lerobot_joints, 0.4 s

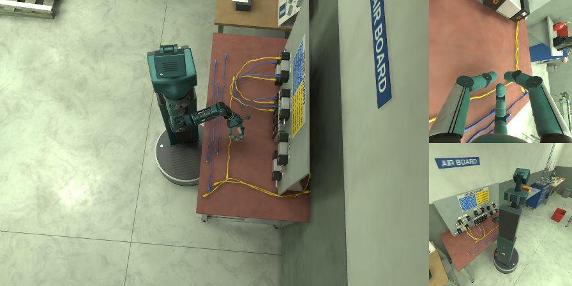R joints -96 -10 112 -23 -64 129, 202 331 124, 78 18 -60, 49 -77 41, 17, tips 0 -17 153, 14 8 153, -14 8 153. Torso joints 801. Base. Camera 805 -21 2122, -29 9 -95, 22 98 3
{"j1.pos": -95.8, "j2.pos": -10.2, "j3.pos": 111.9, "j4.pos": -22.6, "j5.pos": -64.0, "j6.pos": 128.8, "grip.pos": 11, "thumb_x.pos": 0.0, "thumb_y.pos": -16.7, "thumb_z.pos": 152.8, "index_x.pos": 14.3, "index_y.pos": 8.3, "index_z.pos": 152.6, "middle_x.pos": -14.3, "middle_y.pos": 8.3, "middle_z.pos": 152.6, "t1.pos": 800.7, "forward.pos": 0.0, "left.pos": 0.0, "turn_left.pos": 0.0}

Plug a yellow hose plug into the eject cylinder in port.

{"j1.pos": -89.0, "j2.pos": -11.4, "j3.pos": 110.1, "j4.pos": -24.4, "j5.pos": -62.9, "j6.pos": 132.2, "grip.pos": 11, "thumb_x.pos": 0.0, "thumb_y.pos": -16.8, "thumb_z.pos": 152.8, "index_x.pos": 15.1, "index_y.pos": 8.4, "index_z.pos": 152.4, "middle_x.pos": -14.5, "middle_y.pos": 8.5, "middle_z.pos": 152.7, "t1.pos": 800.7, "forward.pos": 0.0, "left.pos": 0.0, "turn_left.pos": 0.0}
